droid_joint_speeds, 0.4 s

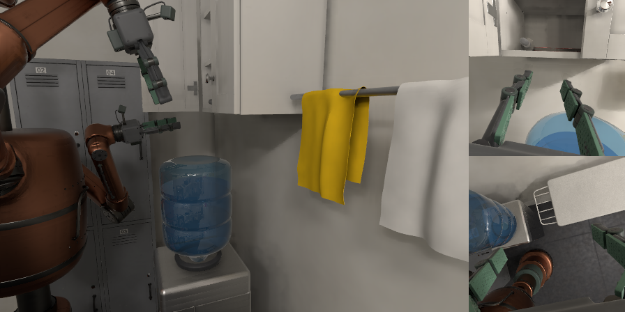R joints 109 95 -52 105 116 -115 45, 442 -421 1582, 34 0 -94, 0 -100 0, 138. L joints 47 -10 -43 125 -53 -92 17, 515 2 1510, 99 6 15, 9 -97 -23, 53. Torso joints 578. Camera 381 -1054 1574, 34 92 -18, 94 -34 0

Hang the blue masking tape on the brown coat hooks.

[0.00, 0.00, 0.00, 0.00, 0.00, 0.00, 0.00, 0.00, -0.20, 0.06, 0.25, 0.16, 0.08, -0.23, -0.12, 0.23, 0.000]
